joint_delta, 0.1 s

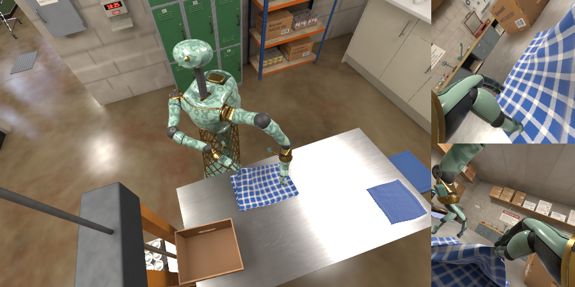R joints 81 -19 73 79 -22 26 -49, 292 313 137, -2 75 -66, 44 59 67, 0, tips 12 31 105, 18 41 105, 3 40 106. L joints 151 44 -77 105 -86 47 47, 204 521 63, 0 0 -100, -91 -42 0, 71, tips 13 3 104, 17 -81 105, 3 -82 105. Torso joints 744. Camera 722 527 1122, -44 -34 -83, -46 88 -11

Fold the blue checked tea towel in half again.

R503483523411484424518500t503523490i498486493m501493496 L500500501499500499501501t500501500i500500500m500500500
